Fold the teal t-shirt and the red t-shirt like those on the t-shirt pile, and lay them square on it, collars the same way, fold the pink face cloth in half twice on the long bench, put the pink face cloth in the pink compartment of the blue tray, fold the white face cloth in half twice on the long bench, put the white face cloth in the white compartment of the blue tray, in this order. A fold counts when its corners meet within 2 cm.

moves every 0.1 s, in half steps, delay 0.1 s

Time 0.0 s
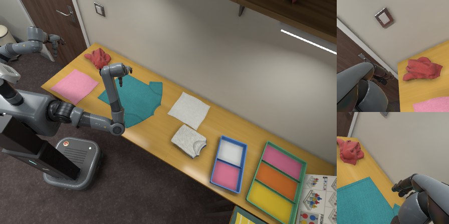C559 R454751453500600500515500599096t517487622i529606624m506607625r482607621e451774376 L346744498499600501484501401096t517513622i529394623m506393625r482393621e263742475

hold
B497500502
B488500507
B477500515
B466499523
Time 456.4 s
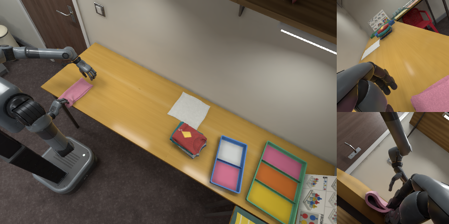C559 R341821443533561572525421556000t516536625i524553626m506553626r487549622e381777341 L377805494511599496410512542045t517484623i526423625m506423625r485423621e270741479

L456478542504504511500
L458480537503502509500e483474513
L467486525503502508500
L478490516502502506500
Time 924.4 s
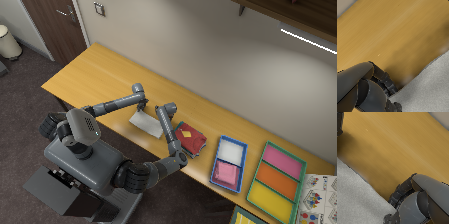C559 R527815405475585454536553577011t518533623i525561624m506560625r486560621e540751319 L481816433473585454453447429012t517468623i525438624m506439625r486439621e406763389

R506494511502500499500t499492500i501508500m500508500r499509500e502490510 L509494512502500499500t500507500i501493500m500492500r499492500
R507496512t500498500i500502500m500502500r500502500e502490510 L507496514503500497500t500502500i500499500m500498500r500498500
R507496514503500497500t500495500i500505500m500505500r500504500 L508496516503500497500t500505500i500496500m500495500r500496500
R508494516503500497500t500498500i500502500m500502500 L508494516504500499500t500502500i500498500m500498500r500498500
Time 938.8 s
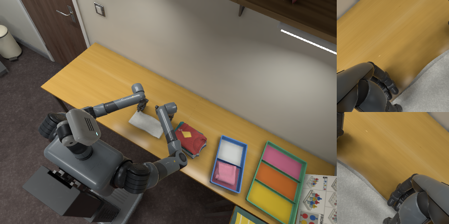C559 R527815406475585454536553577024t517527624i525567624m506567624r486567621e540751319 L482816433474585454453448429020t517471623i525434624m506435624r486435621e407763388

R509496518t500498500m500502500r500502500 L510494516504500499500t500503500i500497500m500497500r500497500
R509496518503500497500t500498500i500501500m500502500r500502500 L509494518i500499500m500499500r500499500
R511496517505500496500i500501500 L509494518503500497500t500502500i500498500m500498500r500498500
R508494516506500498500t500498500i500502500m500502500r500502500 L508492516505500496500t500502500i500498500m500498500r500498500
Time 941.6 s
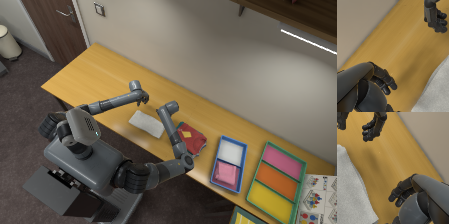C559 R530802410502595469500531595043t516517624i526577624m506577625r485577621e547745313 L484803438477595479434469432043t516483624i526423625m506423625r485423621e400762390

R484506474500464500500 L489508476499490503500
R483508472500464500500 L491508476499490503500
R481508473500464500500 L493508475501492502500
R483508472500466500500 L494510477501492502500
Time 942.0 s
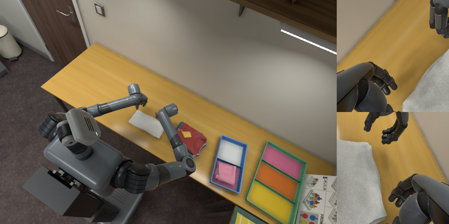C559 R527804404510595471474531592043t516517624i526577624m506577625r485577621e549745309 L482804433478595477439468427043t516483624i526423625m506423625r485423621e398765387

R482508475500466500500 L491510476499490503500
R482508475499464498500 L491510476499490503500
R482508475501464497500 L492510477501490502500
R480510475500466500500 L490510478501490502500
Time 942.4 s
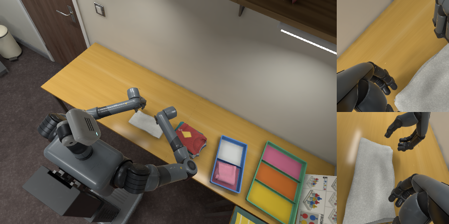C559 R523805399518595475451531582043t516517624i526577624m506577625r485577621e550744306 L480806427478594475445467423043t516483624i526423625m506423625r485423621e396768384

R480512475500466500500 L491512476499492503500
R485514478500470500500 L492514477499492503500
R489516481500474500500 L495514481501492502500
R490514484500480500500 L497514486
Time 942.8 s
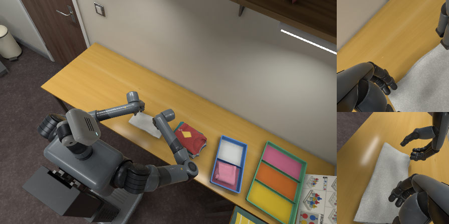C559 R520808394524595481433531567043t516517624i526577624m506577625r485577621e551744304 L478809422478594474451467420043t516483624i526423625m506423625r485423621e394770380

R493514488500488500500 L498514490500498500500
R496514495500494500500 L499516496498498501500
R498514501 L499516498
R499516503 L500516500
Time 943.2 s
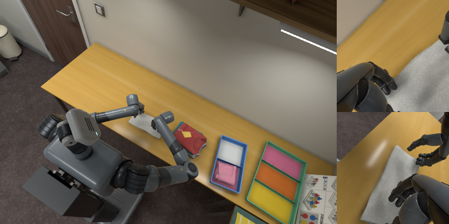C559 R518811392526595484426531560043t516517624i526577624m506577625r485577621e551744303 L478812420479594473453466418043t516483624i526423625m506423625r485423621e394771378

R500520500 L500518500
R499520498 L500518500
R501518497 L500516500
R501514497 L498512501
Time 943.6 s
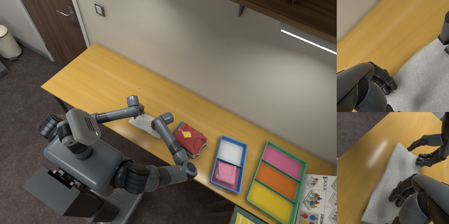C559 R518815392526595484426531560043t516517624i526577624m506577625r485577621e550746304 L478816420478594473454466418043t516483624i526423625m506423625r485423621e394772378

R500508500 L498508501
R500504500 L498506501
hold
Li500499500
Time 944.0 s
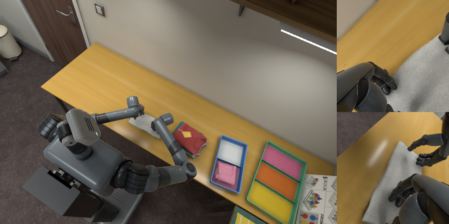C559 R518817392526595484426531560043t516517624i526577624m506577625r485577621e550746303 L478818420479594473453466418043t516483624i526424625m506423625r485423621e394772377

hold
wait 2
R494502496500506500500i500501501 L499502503500506500500
R490502491500512500500 L500500506500512500500i500498500
R486500486500514500500m500501500 L502500506500514500500
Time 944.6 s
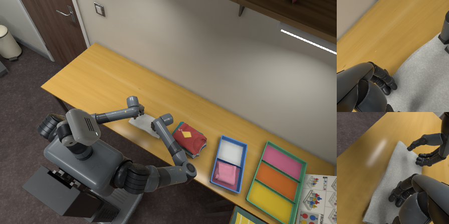C559 R517817391526595483428530562043t516517624i526576625m506577624r485577621e550747303 L478818421478594474451466420043t516483624i526424624m506424624r485423621e393772378

R484500485500516500500 L502502506500516500500
R483500483498518501500i500501500e503502486 L503502508500518500500
R483500483498518501500 L505502507500518500500i500498501
R481500483500520500500 L507502506498520501500m500498500
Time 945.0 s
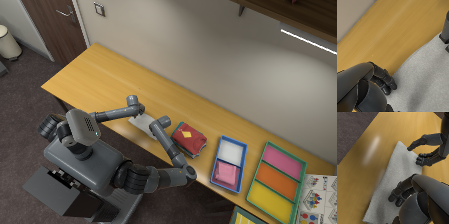C559 R514817387523595480436530571044t516517624i526577625m506577624r485577621e550748300 L478818422475594477441467426043t516483624i526424624m506424624r485423621e393771380

R477500483500522500500 L507502506500522500500
R476500481499522498500i500501499 L508502505500524500500
R476498481499524498500 L510502505500524500500
R474498482500526500500 L510502505500524500500i500497500
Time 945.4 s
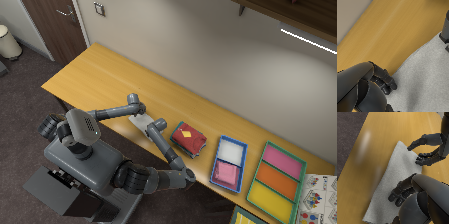C559 R509817383520595476448531580044t516517624i526577625m506578624r485577621e549750296 L479818423471594482430466437043t516483624i526424625m506423624r485423621e393769382

R475500484500526500500m500499500 L510502505500526500500e503486520
R471504485500526500500 L512502504498528501500m500499501
R469506486500528500500i500499500 L514502503498528501500
R467504486500528500500 L513502502500528500500i500497500
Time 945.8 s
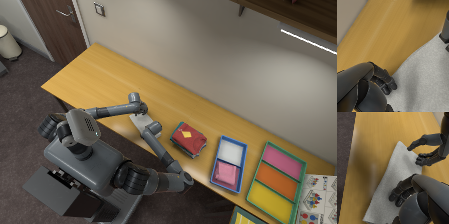C559 R503817379515595473466531589044t516517624i526577624m506577624r485577621e547754292 L482818425468594487419466452043t516483624i526423625m506423624r485423621e394766386

R465500487500528500500i500500501 L513502500500530500500m500498501
R465500487500528500500i500500501 L513502500500530500500
R465500487500530500500m500501500 L515502499500530500500
R466502489498530501500 L516502496500530500500
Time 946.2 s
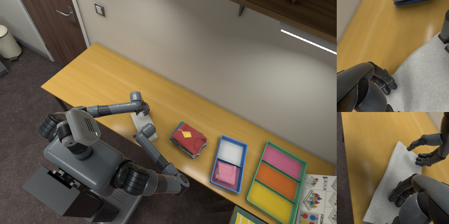C559 R496817376509595471486530594043t516517624i526577625m506577624r485577621e542759290 L484818425466594495411466470044t516483624i526423625m506423625r485423621e396764389

R466502489498528501500 L515502494498530501500m500498500
R466502489500528500500 L514502493498530501500
R465500492500530500500i500501500 L514502493500530500500i500498500
R464500494500528500500 L514502491500528500500
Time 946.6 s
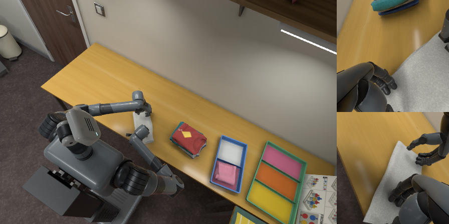C559 R488817374502595469507530595044t516517624i526576625m506577624r485577621e536765290 L488818424466594503406466491044t516483624i526422625m506423625r485423621e398762391

R466500495500528500500 L513502489500528500500m500499500
R469500496500526500500 L512502487500528500500
R470500498497526499500 L512502487500526500500i500499500
R470502500497526499500i500500499 L512502487498526501500m500499500
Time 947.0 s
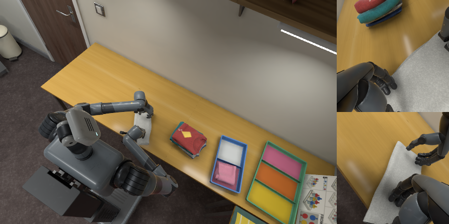C559 R481817373495595470526530592044t516517624i526577625m506578624r485577621e529770290 L490818422467594510406466511044t516483624i526423625m506423625r485423621e400760393

R471502502500524500500 L512504487498526501500
R473500501500522500500 L512504487500524500500
R475500503500522500500e475510513 L512502485500522500500
R476500505500520500500m500499500 L510502486500520500500
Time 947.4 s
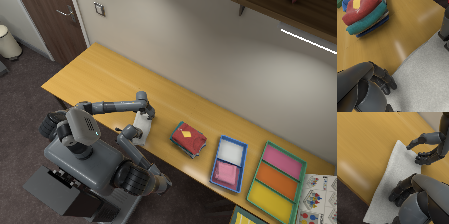C559 R474817373490595471542531585044t516517624i526577624m506578624r485577621e522774292 L493818420470594516410466527043t516483624i526424624m506423624r485423621e403759394

R479500506500520500500 L510504486500520500500
R482502504500518500500i500501501 L508504486500518500500
R482502504500516500500 L506502487499516503500i500497501
R484502504500514500500 L504502488499516503500
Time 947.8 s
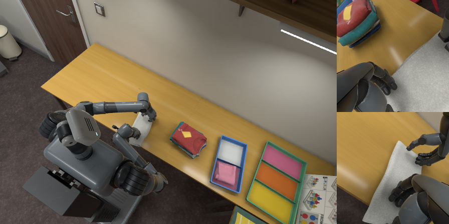C559 R470817374486595473554531578044t516517624i526577625m506577624r485577621e516776295 L495818417472594520415467540043t516483624i526424624m506423624r485423621e405758394

R488502502500512500500 L503504490500514500500m500498501
R494502500500508500500 L502504493
hold
R498500501i500499500m500501500
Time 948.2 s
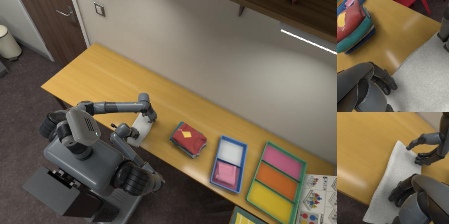C559 R467817375484595474560530574044t516517624i526577625m506577624r485577621e513777296 L495818416474594522418467546043t516483624i526424625m506423625r485423621e405758394

Lm500498500
hold
Li500496500
R500500500 L499502498
R500496500 L499500498
R500490500m500500501 L500496500m500498501
R500484500i500500499 L500490500
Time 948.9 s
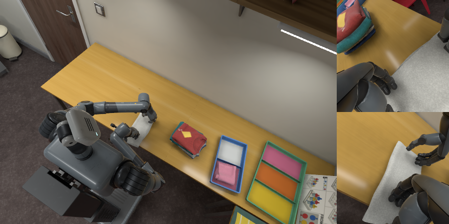C559 R467816375484595474560530574044t516517624i526577625m506577624r485577621e512777296 L495818416474594522418467546044t516483624i526423625m506423624r485423621e405758394

R500482500m500499500 L498486501
R499488498503498497500i500501500 L498484501
R499494492511498494500 L501484502i500502500m500501499
R499498485517496489500 L504482505m500502499
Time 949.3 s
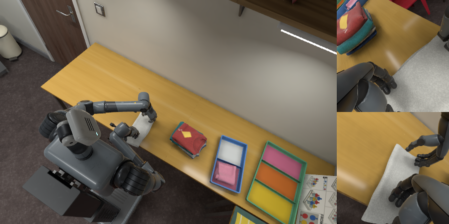C559 R467813374485596476560528575044t516517624i526577624m506577625r485577621e512777296 L495815416474594522418466546046t516483624i527420625m506421625r485423621e405757395

R499498481524494485500 L505480509
R501498478527494481500 L509478512i500501500
R502500476529494481500e529490474 L511480517i500501500
R501502478530492483500e530488478 L511480519
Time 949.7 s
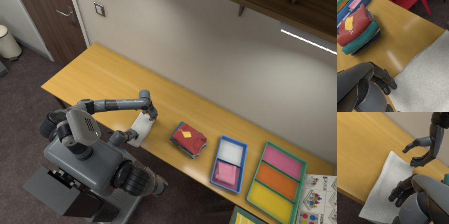C559 R468813371498600493559507581044t516517624i526577625m506577625r485577621e516777291 L497810418474594522418466546044t516483624i526422625m506423624r485423621e406755396

R499502481530492483500e525490480 L512482521
R498502482529492481500e518492485 L510484522
R496504482529494481500e513492489 L509486524497500499500
R496508484529494481500 L506490528497498497500
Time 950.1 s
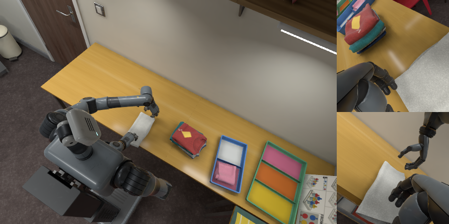C559 R468813368511598516553481582044t516517624i526577625m506577625r485577621e522774287 L499807423474594521418466546044t516483624i526423625m506423624r485423621e410753398

R496512484530492483500 L501492532496496495500
R497516486530492483500 L496494536496494495500
R498518488530494483500 L493492539495492493500
R498520488530494483500 L491492539492492490500
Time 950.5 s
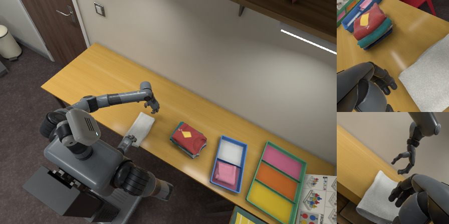C559 R468815365523590538545456578044t516517624i526577625m506577625r485577621e524773285 L499805429476596517415471545044t516483624i526423625m506423624r485423621e411750399

R498522488530494483500 L488494543492492490500
R497522491529494485500e496502512 L489494545492490490500
R498520494526494488500 L488494543492490490500
R503516497520496491500 L488496536493492492500
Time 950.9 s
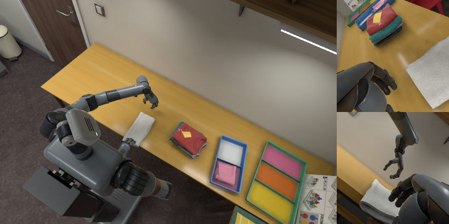C559 R467819364530576558535435567044t516517624i526577625m506577625r485577621e523774286 L497804438482598510411480540044t516483624i526423625m506423624r485423621e410749400

R504514499517498489500 L489498529495494491500
R503510501516498492500 L493498522497496492500
R504510505514498493500 L495500515499496496500
R507508506511500494500
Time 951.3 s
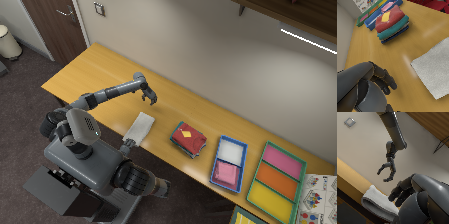C559 R468822364534565568529424559044t516517624i526577625m506577625r485577621e521774288 L495803444487599506408486537044t516483624i526423625m506423624r485423621e409748401

R507506508506500498500
R506502511502500499500
R509500512
R507500512
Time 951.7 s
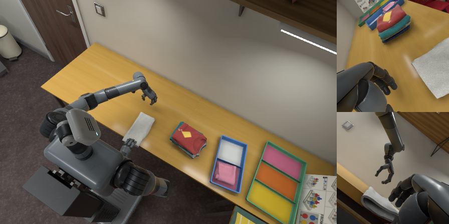C559 R470823366535562570527421555044t516517624i526577625m506577625r485577621e521775289 L495803445488599506408486536044t516483624i526423625m506423624r485423621e409748401

R507502514
R506500517
R508498516
R505498513
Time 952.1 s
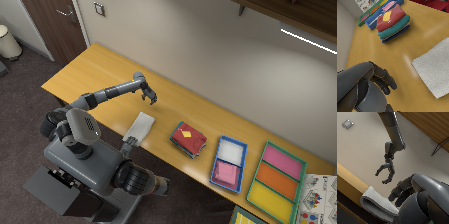C559 R471823370535562570527421556044t516517624i526577625m506577625r485577621e521774290 L495803445488599506408486536044t516483624i526423625m506423624r485423621e409748401

R503500508
R499500504
hold
R500500500
